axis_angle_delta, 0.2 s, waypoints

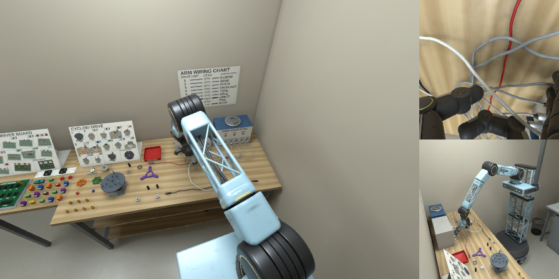R 800 23 62, -12 -30 -95, 99 -8 -9, 107, tips 0 -21 158, 30 111 168, 0 110 169, -30 -25 119. Base. Camera 17 178 1075, 67 -22 -71, -31 -95 0

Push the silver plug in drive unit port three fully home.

position: 0.8 0.1 0.7; rotation: 0.19 -0.93 0.31 0.1; gripper: 11.1; thumb: 0.0 0.0 0.0; index: 0.0 0.2 -0.1; middle: 0.0 0.4 -0.4; ring: 0.0 0.0 0.0
base: 0.0 0.0 0.0
